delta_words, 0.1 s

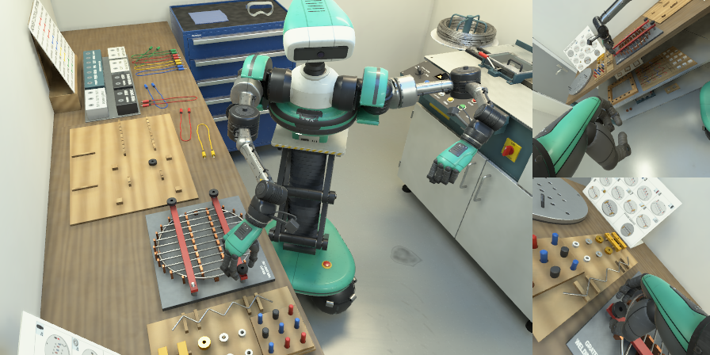R -49 901 741, 0 100 -1, -77 -1 -63, 39, tips 14 20 124, 24 73 126, 6 74 125, -10 41 62, -21 40 57. L 516 802 987, -1 100 -1, 86 1 50, 5, tips 18 -32 106, 18 -61 108, 6 -44 74, -10 -41 66, -22 -39 59. Base. Camera 965, 1 63 78, 100 -1 0

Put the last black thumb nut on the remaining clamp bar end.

R up 5 away 1 open 1t500500500i500500500m500501500r500500502l500500501 L right 0 open 1t500501500i500501500m500500500r500500500l500500499 B500500500
